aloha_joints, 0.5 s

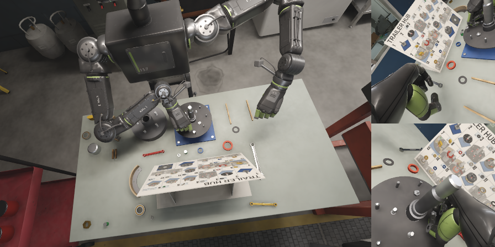R joints 53 9 -90 128 18 -102 83, 282 83 924, -1 5 -100, 92 39 1, 3, tips 17 34 106, 18 60 107, 7 44 69, -10 40 61, -21 40 55. L joints 54 111 -68 122 117 -42 -41, 318 404 1014, 1 1 -100, -76 65 0, 8, tips 18 -30 106, 18 -63 108, 7 -43 74, -10 -40 66, -22 -39 60. Torso joints 474. Base. Camera 646 126 1761, -41 -5 -91, 13 98 -11
[0.945, 1.931, -1.189, 2.128, 2.051, -0.732, -0.710, 0.08, 0.018, -0.030, 0.106, 0.018, -0.063, 0.108, 0.007, -0.043, 0.074, -0.010, -0.040, 0.066, -0.022, -0.039, 0.060, 0.934, 0.159, -1.575, 2.237, 0.320, -1.774, 1.440, 0.03, 0.017, 0.034, 0.106, 0.018, 0.060, 0.107, 0.007, 0.044, 0.069, -0.010, 0.040, 0.061, -0.021, 0.040, 0.055, 0.474, 0.000, 0.000, 0.000]

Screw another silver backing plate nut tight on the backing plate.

[0.946, 1.932, -1.184, 2.130, 2.051, -0.737, -0.706, 0.08, 0.018, -0.031, 0.106, 0.018, -0.063, 0.107, 0.007, -0.043, 0.074, -0.010, -0.040, 0.066, -0.021, -0.039, 0.059, 1.196, 0.389, -1.643, 2.148, 0.887, -0.964, 0.500, 0.06, 0.018, 0.031, 0.106, 0.017, 0.059, 0.108, 0.007, 0.044, 0.074, -0.010, 0.040, 0.066, -0.021, 0.039, 0.060, 0.473, 0.000, 0.000, 0.000]
